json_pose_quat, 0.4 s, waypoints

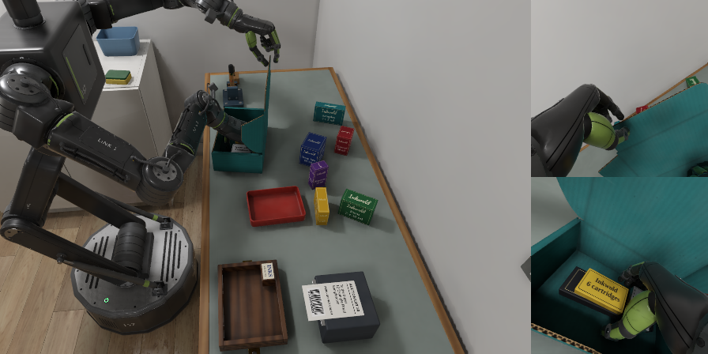R 503 -6 18, 7 17 -98, 98 -19 3, 81, tips 15 -2 124, 21 94 126, 4 94 125, -12 94 122, -28 95 107. L 594 52 283, 33 -27 -90, -91 17 -38, 5, tips 15 -33 124, 16 -62 125, 6 -43 74, -10 -40 67, -21 -39 60. Base. Camera 475 -893 789, 8 69 -72, 99 -11 1
{"right": {"position": [0.503, -0.006, 0.018], "rotation": [0.043, -0.766, -0.637, -0.078], "gripper": 0.081, "thumb": [0.015, -0.002, 0.124], "index": [0.021, 0.094, 0.126], "middle": [0.004, 0.094, 0.125], "ring": [-0.012, 0.094, 0.122], "little": [-0.028, 0.095, 0.107]}, "left": {"position": [0.594, 0.052, 0.283], "rotation": [0.044, -0.607, 0.764, -0.214], "gripper": 0.005, "thumb": [0.015, -0.033, 0.124], "index": [0.016, -0.062, 0.125], "middle": [0.006, -0.043, 0.074], "ring": [-0.010, -0.040, 0.067], "little": [-0.021, -0.039, 0.060]}, "base": [0.000, 0.000, 0.000]}

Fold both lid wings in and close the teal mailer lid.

{"right": {"position": [0.502, -0.006, 0.013], "rotation": [0.043, -0.766, -0.637, -0.077], "gripper": 0.078, "thumb": [0.015, 0.001, 0.125], "index": [0.021, 0.094, 0.125]}, "left": {"gripper": 0.001, "thumb": [0.014, -0.038, 0.124], "index": [0.016, -0.057, 0.125], "middle": [0.006, -0.043, 0.075]}}
